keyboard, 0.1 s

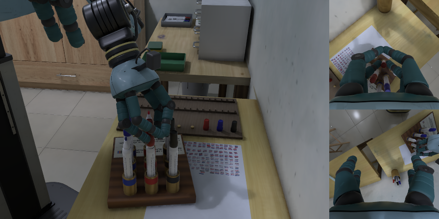R -152 104 292, 0 100 0, 55 0 84, 112, tips 19 -66 131, 19 66 131, -19 66 131, -19 -66 131. L -16 313 445, 38 81 -44, -76 0 -65, 0, tips 19 3 130, 19 -7 130, -19 -13 130, -19 11 130. Base. Camera 1241, 0 51 86, 100 0 0

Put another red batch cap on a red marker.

L> f2
